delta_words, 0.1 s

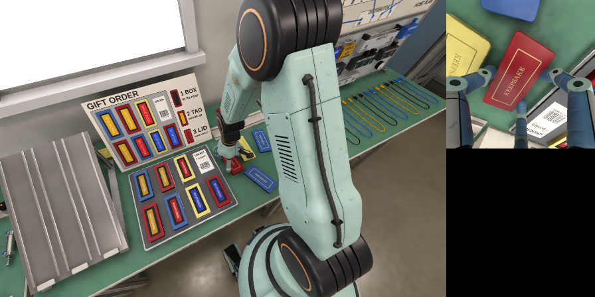R 22 679 394, 0 100 0, -87 0 -50, 69, tips 0 -48 147, 33 21 146, -34 21 146. Base. Head -28 56. Camera 1516, 0 83 56, 100 0 0

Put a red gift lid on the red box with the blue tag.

R up 5 close 16t500517497i497489498m503490498
